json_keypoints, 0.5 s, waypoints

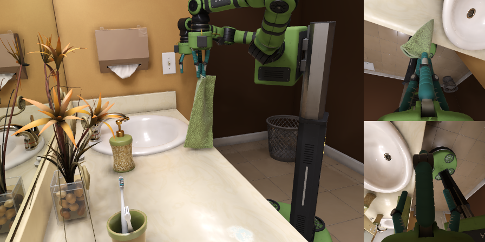R 497 41 1054, 0 0 -100, 0 -100 0, 102. L 247 400 1108, 0 1 -100, 100 3 0, 8. Camera -197 1319 1272, 48 -82 -32, -87 -49 -4
{"right": {"points": [497.0, 41.3, 1173.6, 496.8, 102.3, 1053.6, 496.9, -19.6, 1053.5]}, "left": {"points": [247.0, 399.5, 1228.0, 260.7, 400.5, 1108.0, 233.2, 399.7, 1108.0]}}

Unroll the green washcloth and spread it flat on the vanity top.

{"right": {"points": [496.2, 42.2, 1173.9, 496.1, 103.1, 1053.9, 496.2, -18.8, 1053.9]}, "left": {"points": [134.2, 533.1, 1109.4, 146.1, 528.0, 989.5, 123.1, 538.2, 989.4]}}
